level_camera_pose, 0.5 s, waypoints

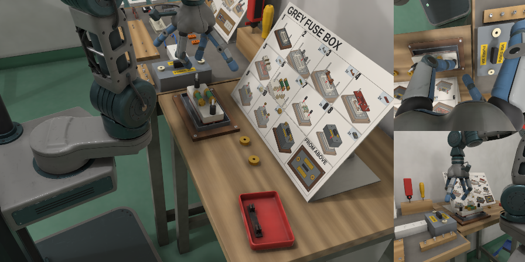R -9 503 880, 0 100 0, 54 0 84, 29, tips 0 -26 156, 123 0 139, 0 23 155, -123 0 139. Base. Camera 633, 0 65 76, 100 0 0
R498626470500600500554500584029t500500500i500500500m500500500r500500500 B500500500

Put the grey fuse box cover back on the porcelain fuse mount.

R489628492500600500478500597033t500499501i501500499m500503502r499500499
